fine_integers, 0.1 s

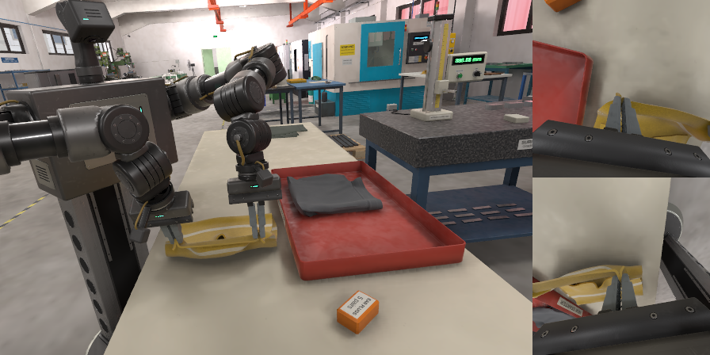R 441 -86 95, -26 34 -91, -75 -66 -4, 4. L 582 28 93, 12 -13 -98, -73 -68 0, 4. Base. Camera 981 -428 444, -59 73 -35, 79 60 -7
44104,-8556,9467,-26283,11712,5613,420,58170,2796,9265,28042,-12280,2512,439,0,0,0

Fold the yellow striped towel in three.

41756,-6013,11786,-26736,11972,4227,534,55872,5300,11687,27530,-12062,3854,454,-3,0,1
